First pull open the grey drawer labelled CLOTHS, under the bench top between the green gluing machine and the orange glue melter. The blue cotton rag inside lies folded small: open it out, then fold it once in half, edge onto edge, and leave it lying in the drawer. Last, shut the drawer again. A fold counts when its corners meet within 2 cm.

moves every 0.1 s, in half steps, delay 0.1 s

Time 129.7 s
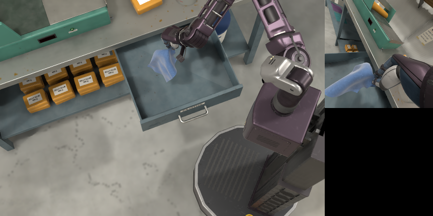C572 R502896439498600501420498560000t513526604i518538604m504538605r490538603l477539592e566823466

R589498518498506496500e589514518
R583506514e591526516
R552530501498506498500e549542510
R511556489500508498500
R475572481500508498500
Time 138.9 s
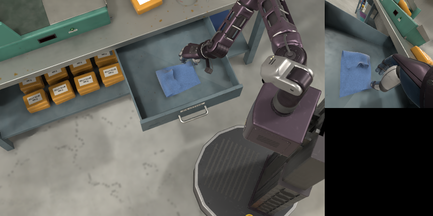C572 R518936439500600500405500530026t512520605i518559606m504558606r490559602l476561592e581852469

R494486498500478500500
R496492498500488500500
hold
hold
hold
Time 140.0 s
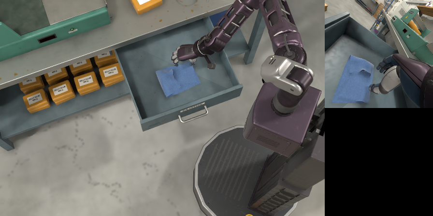C572 R513936438493600499400493503043t512512605i518567606m504567606r490567602l476569592e581853469

R463536484499470522500
R465536482499470522500
R471538485497474518500
R477542489497482516500
R484544493497488514500
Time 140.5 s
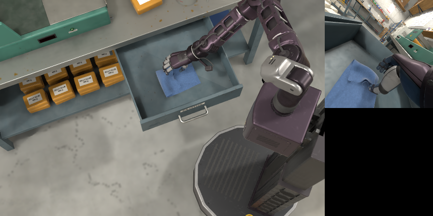C572 R502946433475597493407474475044t512511605i518568606m504567606r490568602l476569592e581868464

R490542493499494512500
R492528494
R492512494
R492502496500500502500
hold
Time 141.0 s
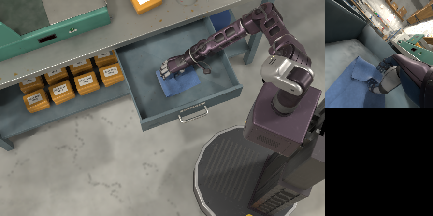C572 R499955432468594490411467470044t512511605i518568606m504567606r490568602l476569592e586882457

hold
hold
Rt500506500i500495500m500495500r500495500l500495500
R500498498
Ri500495500m500495500r500495500
Rt500505500i500494500m500494500r500495500l501495500
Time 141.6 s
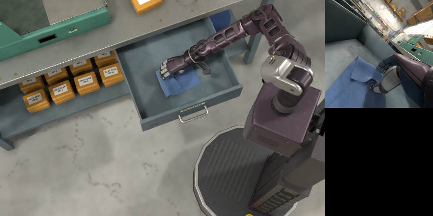C572 R499955432468594489411466470037t512515605i518565606m504564606r490564602l476566592e586883456

Rt500504500i500494500m500494500r500495500l501495500
Rt500504500i500494500m500494500r500495500l500495500
Rt500505500i500494500m500494500r500495500l500496500
Rt500505500i500494500m500494500r500495500l500495500
Rt500505500i500494500m500494500r500495500l500495500
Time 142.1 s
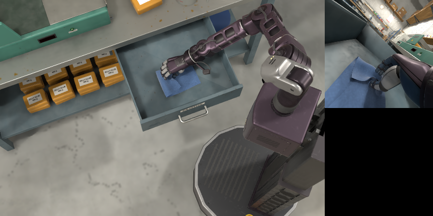C572 R499955432468594489411466470023t513520605i518556606m504556606r490557602l477559592e586883456

Rt500505500i500494500m500494500r500495500l500495500
Rt500505500i500494500m500494500r500495500l500495500
Rt500506500i500493500m500494500r500495500l500495500
Rt500506500i500493500m500494500r500495500l500495500
Rt500506500i500493499m500494499r500495500l500494500
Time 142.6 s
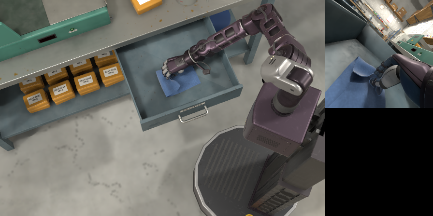C572 R499955432468594489411466470007t513528605i518547606m504547606r490550602l477552592e586883456

Rt500506499i500493498m500494499r500494500l500494500
Rt500507499i500494498m500494499r500494500l500494500
Rt500508499r500494500l500494500
Rt501510497m500498498r500495499l501495500
Rt502519493i498491496m500495497
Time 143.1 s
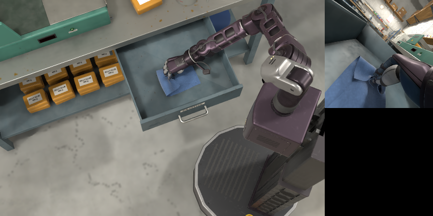C572 R499955432468594489411466470000t512530606i518542605m503542607r490542603l476543592e586883456

Rt503527488i498487494m501492495
Rm501492496
Rt503525489i499486494r500499500
R494490494
R484478491
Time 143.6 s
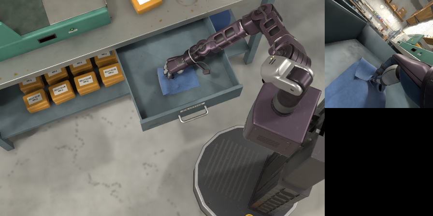C572 R499955432468594489411466470000t512533605i517541605m504542606r489539602l477540592e586883456

R467464488
R453456482
R441460477
R437474475i498490495
R435492473500500498500
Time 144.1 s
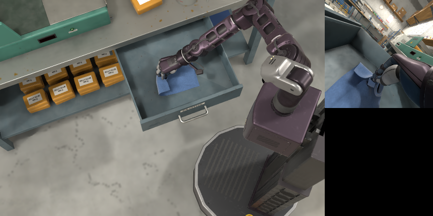C572 R491948429468594489411466470000t512533605i518539604m504542606r489539602l477540592e575875459

R437510475502500494500
R441526475503500490500
R447536475505500488500i500489495
R459536478505500488500
R471526483504500492500
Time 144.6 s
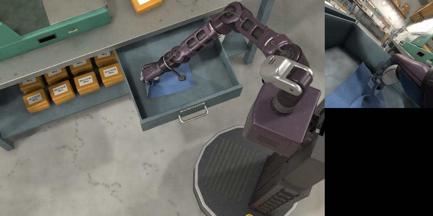C572 R476949423472596490409471470000t512533605i516539604m504542606r489538602l477540592e557874452

R484514491502502496500
R494506496502502498500
R500500498
hold
hold
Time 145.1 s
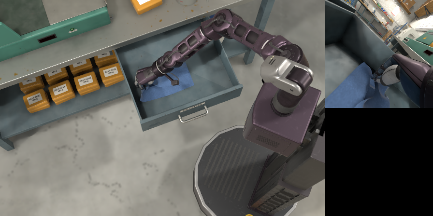C572 R471954420478597493408476470000t512533605i518539605m504542606r489538602l477540592e550874448

hold
Rt503523490i499490495l499500500
Rt502513494i499497498m499499498r500505501l498505500
Rt501499498i501510501m499508499r499511500l498513501
Rt501490500i502514501m500513500r500513500l500516500
Rt501489500i501515500m500512499r500513500
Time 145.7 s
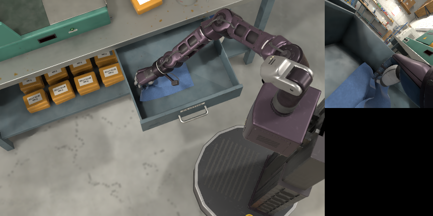C572 R471954420478597493408476470000t512533604i517545605m503546605r489545602l475547593e550874448

Rt501490501m500508500r501508500l501506499
Rt500496500i500504500m500503500r500505500l501503499
Ri500500501
Ri500499500r500501500
hold
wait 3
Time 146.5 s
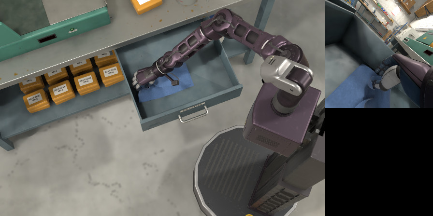C572 R471954420478597493408476470020t512523604i517555605m503556605r490556602l477557591e550874448

hold
hold
R502480500502502498500
R504460500502506494500
R508440506502514490500
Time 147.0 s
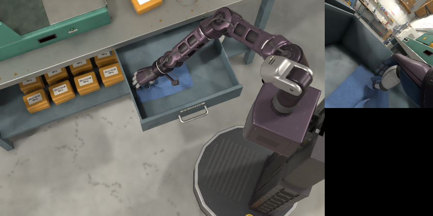C572 R471952420478597494407477470020t512523604i517555605m503556605r490556602l477557591e550873448

R516438509501520486500e469400522
R523448513501526486500
R527464515501532488500
R529476517501536488500e498464510
R529480515499536488500e511480513
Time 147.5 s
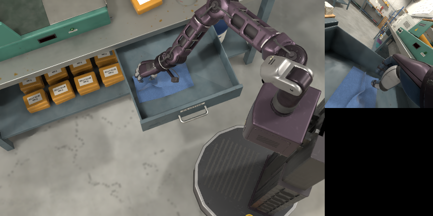C572 R476940424487599498401487491020t512523604i517555605m503556605r490556602l477557591e544853453

R527482515499536488500e515490513
R527482515499536488500e513490511
R527482513501534488500e515494511
R525482513502534490500e517500511
R523486511500528492500e519504511
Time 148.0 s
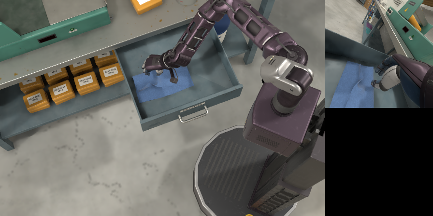C572 R483936428497600500402497522020t512523604i517555605m503556605r490556602l477557591e547850456

R516488509500520494500e512504507
R508494504500510496500e506502504
hold
hold
R500498498
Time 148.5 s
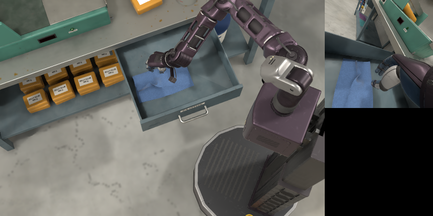C572 R486934430501600500406501534020t512523604i517555605m503556605r490556602l477557591e550851458

hold
R498502496500504500500t500488500i500513500m500512500r500513500l500513500
R492508490500512500500t500487500m500513500
R483514485500522500500i500511500m500511500r500510500
R475520479502530500500r500504500l500504500
R471522477502536500500
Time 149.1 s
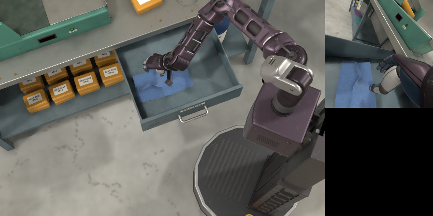C572 R484936428501600500410501543044t512511604i518568605m503568605r489568602l477570591e548853456

R471524477500538500500
R471524477500538500500
R471524477500538502500e459530448
R471522477502538502500
R471524475502538500500
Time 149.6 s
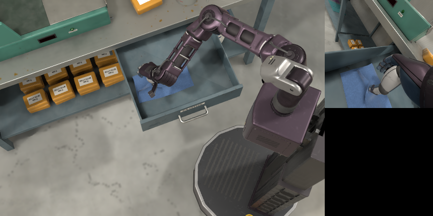C572 R476943423501600500429501570046t512510604i518568605m503569605r489569603l477571592e538861445

R475528477500534500500
R481532481500528500500
R487538487502522500500
R494544490502516502500
R496542496500510502500
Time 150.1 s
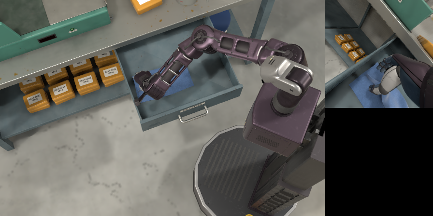C572 R471951419501600500449501586046t512510604i518568605m503569605r489569603l477571592e532870431

R498534498500506502500
R500520498500504500500
hold
hold
hold
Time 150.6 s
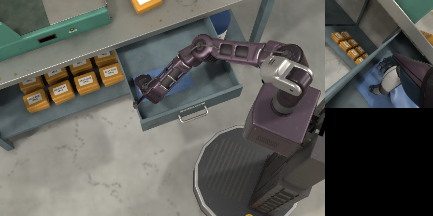C572 R471957419501600499453501588046t512510604i518568605m503569605r489569603l477571592e531875425

Rt500506500i500495500m500495500r500495500l500495500
hold
Rt500506500i500495500m500495500r500495500l500495500
Rt500504500i500495500m500495500r500494500l500495500
Rt500504500i500495500m500495500r500494500l500495500
Ri500495500m500495500r500494500l500495500
Rt500504500i500495500m500495500r500494500l500495500
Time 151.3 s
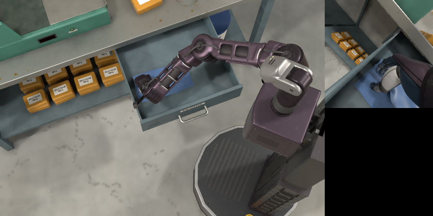C572 R471957419501600499453501588031t512517604i517561605m503561605r489560603l477563592e531875425

Rt500504500i500495500m500495500r500494500l500495500
Rt500504500i500495500m500495500r500494500l500495500
Rt500504500i500495500m500495500r500494499l500495500
Rt500504500i500495500m500495500r500494499l500495500
Rt500504500i500495500m500495500r500494500l500495500
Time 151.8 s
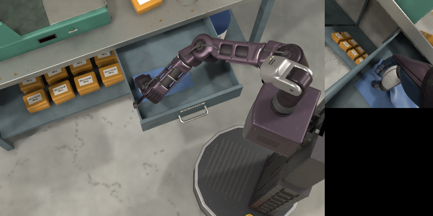C572 R471957419501600499453501588018t513523604i517553605m503554605r489552603l477555592e531875425

Rt500505500i500495500m500495500r500495500l500495500
Rt500505500i500495500m500495500r500495500l500494500
Rt500505500i500495500m500495500r500495500l500494500
Rt500505500i500495500m500494500r500495500l501494500
Rt500505500i500494500m500494500r500495500l501494500
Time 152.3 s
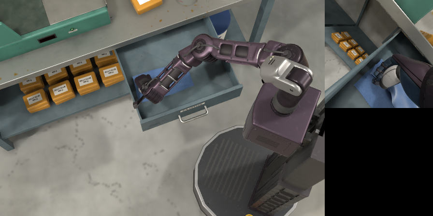C572 R471957419501600499453501588004t513529605i517546606m503546606r489544602l476547592e531875425

Rt500505500i500494499m500494500r500496500l501494500
Rt500506500i500494498m500495499
Rt500507499
Rt500508499
Rt501509497i499496499m501496498
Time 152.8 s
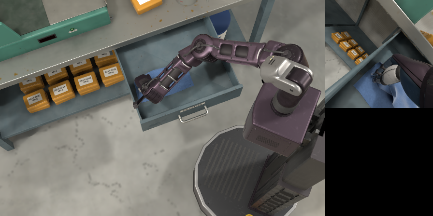C572 R471957419501600499453501588000t512532606i518541605m503541606r489538602l477540592e531875425

Rt502515494i499493497m501494497
Rt502519492i499490496m501493496
Ri499491496
hold
hold
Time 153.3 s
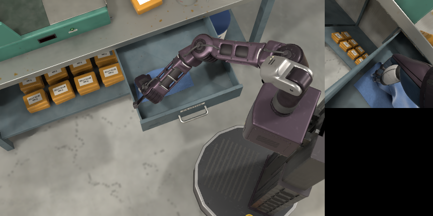C572 R471957419501600499453501588000t513533605i519539604m503541606r489538602l477539592e531875425

R502492494
R501482488498500498500
R503474478492500496500
R504472468488500495500e493478512
R506488462488500493500
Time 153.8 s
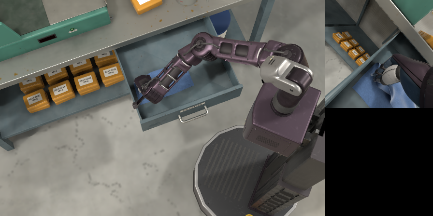C572 R471954417502600497453503588000t512534605i519539605m503541606r489538602l477539592e531873426

R506508462488500493500
R506520470490500495500
R503520482494500496500
R502512490
hold
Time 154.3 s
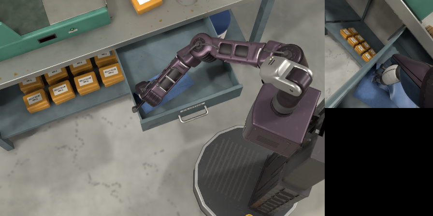C572 R472955409507599489453513587000t512534605i519540605m503541606r489538602l477539592e530874424

hold
hold
R498486504
R497470512504500502500
R493452516506500504500
R493442518508500506500
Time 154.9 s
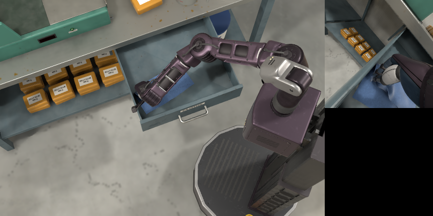C572 R472954410507599489453513587000t512534605i519540605m503541606r489538602l477539592e530873425

R489438529510500505500e495460528
R486444537510500505500e495460526
R482452545508500504500
R484460547508500504500e497464520
R486468543e495464514
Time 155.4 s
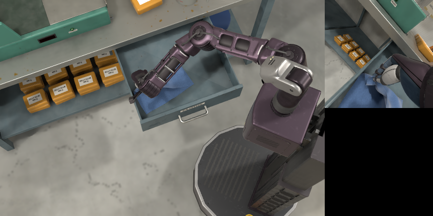C572 R469941417503600495453505588000t512534605i519539605m503541606r489538602l477539592e530864432

R489478529506500502500
R495488514
hold
hold
hold
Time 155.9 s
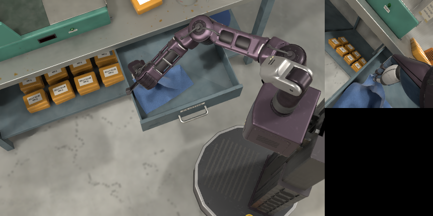C572 R466936425501600500453501588000t512534605i519539605m503541606r489538602l477539592e529859434

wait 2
R503500486498498500500
R505504476494496498500
R508508462490494495500
R512512453488494493500
R513518449486494493500
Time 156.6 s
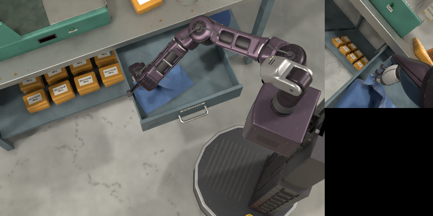C572 R467937421503600496451505587000t512534605i519539605m503541606r489538602l477539592e529860434

R516524451486494491500
R516528453486494491500
R516530455484494491500
R516534457484494491500e497516484
R514534463486496491500
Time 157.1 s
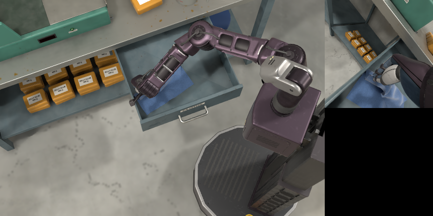C572 R470942410510598485448518583000t512534605i519539605m503541606r489538602l477539592e529864431

R514534467488498491500
R515536471488498493500
R513534477492498494500
R511534483494498496500
R507528488496500498500
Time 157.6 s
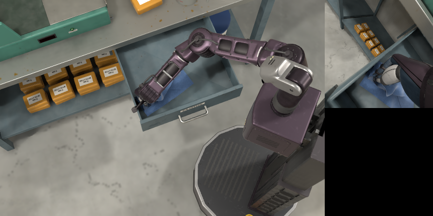C572 R475952401519595474447532578000t512534605i519540605m503541606r489538602l477539592e529869427

R504520492498500498500
R502510494
hold
hold
hold
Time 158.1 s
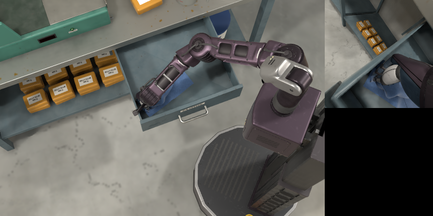C572 R476956399520594472447535578000t512534605i519540605m503541606r489538602l477539592e530872424

R500498500t502515494i498494497m500495497r500502500l499502500
Rt501504498i499503500m500503499r499509501l497509501
Rt500492500i500513502m500509499r500513500l498517501
Rt501487500i500517502m501514500r500513500l499517501
Rt501485500i500516500m500513499l501510499
Rt500491500i500508499m500509500r500508500l501505499
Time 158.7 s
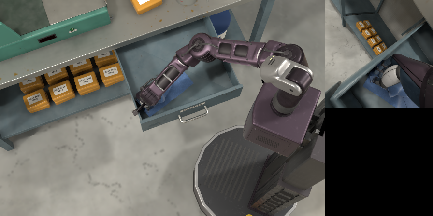C572 R475956400520594472447534578013t513527605i518553607m503551606r489551602l475556593e530872424

Rt500497500i500502499m500503500l502502499
Ri500499500
Rt500501500
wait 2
R504480500502496502500
R506458504504492504500
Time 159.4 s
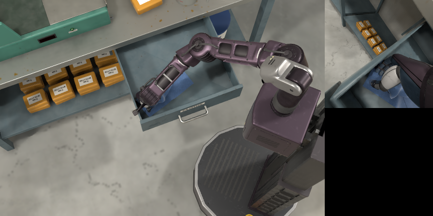C572 R475956400520594472447534578022t513522604i518557606m503557605r489557602l477559592e530872424

R510440507508486508500
R513434513510482509500e504452548
R519448517508474510500e510454550
R521466521504468508500
R525478523504464508500
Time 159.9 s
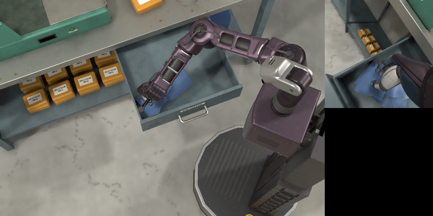C572 R478944403517597480435526572022t513522604i518557606m503557605r489557602l477559592e531863435

R525480527504462510500
R529480527504462510500
R529480525504464510500
R529482525504464510500
R529484525504464510500
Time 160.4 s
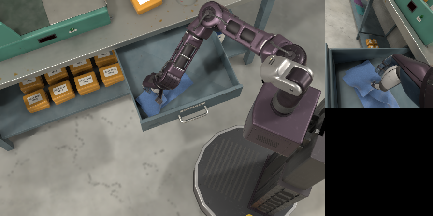C572 R484939410514598489414517548022t513522604i518557606m504557605r489557602l477559592e538857447

R527482525504462510500e538472540
R527482527504462508500
R529482527504464508500
R529482525504464510500
R529480525502464510500
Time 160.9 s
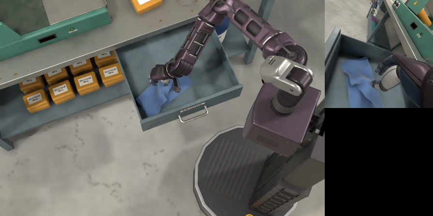C572 R491934417508600496402508519022t513522604i518557606m504557605r489557602l477559592e548851457

R529480525502466510500
R523484521502472508500
R515490513502480506500
R508496506502488502500
R502498502
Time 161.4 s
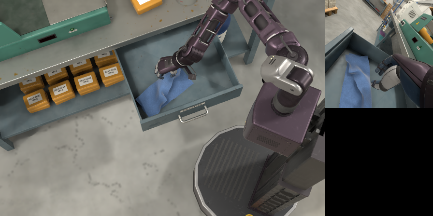C572 R496930423500600500400500493022t513522604i518557606m504557605r489557602l477559592e559847464

hold
hold
hold
R504504496500492500500t500494500i500506500m500507500r500506500l500507500
R506508494500484500500
R510516492500474500500t500494500
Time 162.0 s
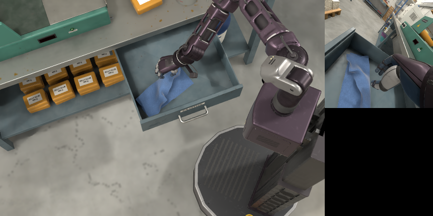C572 R496930423500600500400500490022t513522604i518557606m504557605r489557602l477559592e559847464

R511520489500466500500m500502500
R511522489500462500500
R511522489500460500500
R513524489500460500500
R513524487500462500500
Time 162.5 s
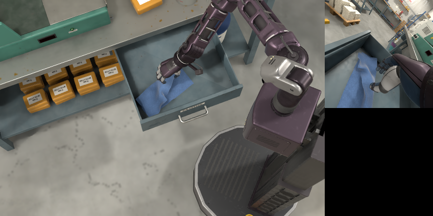C572 R499936421500600500408500461035t513515604i518563606m503563605r489563603l477565592e557846463

R513524487500462500500
R513524487500462500500
R513524489500462500500
R513524489500462500500
R511524487500462500500
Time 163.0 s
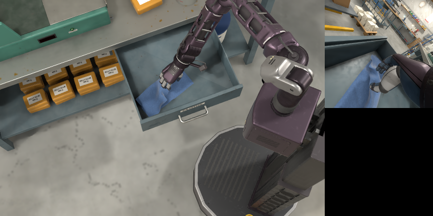C572 R502942419500600500426500433035t513515604i518563606m503563605r489563603l477565592e551846460

R511526487502462500500
R511528489502468500500
R510532494500476500500
R508532498500486500500
R506532498
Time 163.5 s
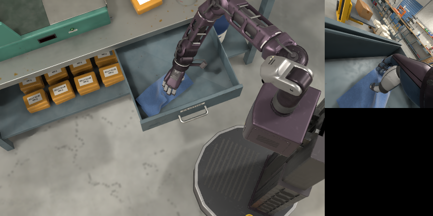C572 R505949417499600501449500414035t513515604i518563606m503563605r489563603l477565592e545849455

R504530496
R504530496
R502524498
R502516498
R502508498
